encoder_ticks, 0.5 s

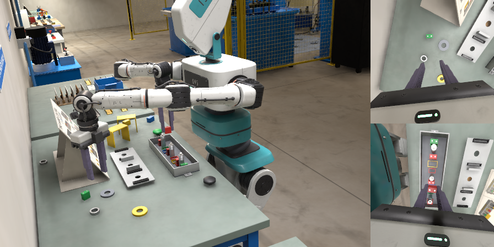R joints 96 25 -78 132 104 -98 27, 264 -69 987, 0 -1 -100, 99 -16 0, 27. L joints 102 7 -105 34 108 -92 -37, 633 147 988, 0 0 -100, -89 -46 0, 50. Torso joints 345. Base. Camera 851 1341 1606, -40 -84 -37, -89 46 -8
3139,2334,1162,3547,3229,936,2359,27,3208,2127,854,2435,3271,997,1627,50,345,0,0,2048

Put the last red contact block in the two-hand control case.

3045,2238,1032,3513,3052,1008,2370,16,3208,2128,854,2437,3271,998,1628,50,345,0,0,2048
